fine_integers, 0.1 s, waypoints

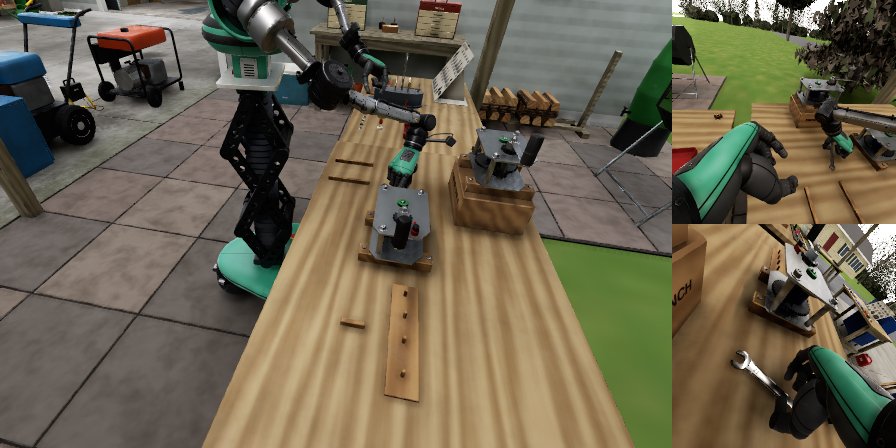R 474 -329 864, 0 1 -100, -55 -83 -1, 14, tips 17 25 106, 18 66 107, 6 43 74, -10 40 66, -21 39 59. L 391 -29 1087, -7 -69 -72, -99 11 0, 17, tips 15 -25 124, 15 -69 125, 7 -43 75, -10 -40 66, -21 -40 59. Base. Camera 206 -1237 1447, 5 78 -62, 100 -2 5
47362,-32917,86436,-29998,9066,57,1416,1695,2547,10590,1758,6597,10745,639,4330,7352,-966,4002,6559,-2145,3877,5917,39062,-2861,108698,16622,-18520,6743,1666,1492,-2466,12447,1501,-6922,12539,670,-4343,7456,-957,-4017,6610,-2092,-3951,5918,0,0,0

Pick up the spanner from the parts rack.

47376,-32886,86417,-29959,9198,61,1145,1693,2793,10598,1746,6304,10662,638,4325,7286,-966,4079,6487,-2146,3953,5845,39060,-2862,108697,16622,-18520,6744,1621,1507,-2459,12449,1468,-6880,12535,666,-4336,7458,-956,-4017,6621,-2081,-3952,5923,4,3,-4
